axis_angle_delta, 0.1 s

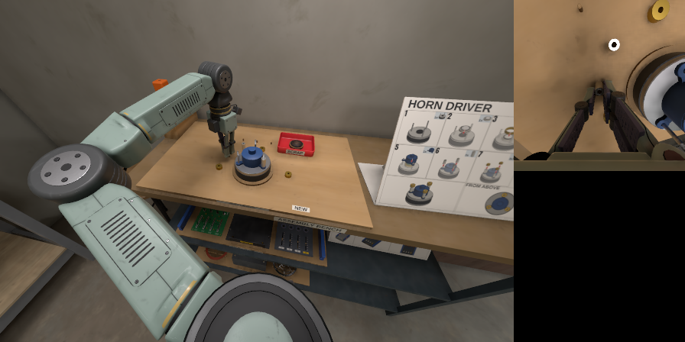R 740 120 47, 0 0 -100, -61 -79 0, 13. Base. Camera 237 1 437, 71 1 -70, 2 -100 0

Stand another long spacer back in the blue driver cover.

position: -0.1 0.0 2.3; rotation: 0.00 0.00 -1.00 3.5; gripper: 0.8
base: 0.0 0.0 0.0
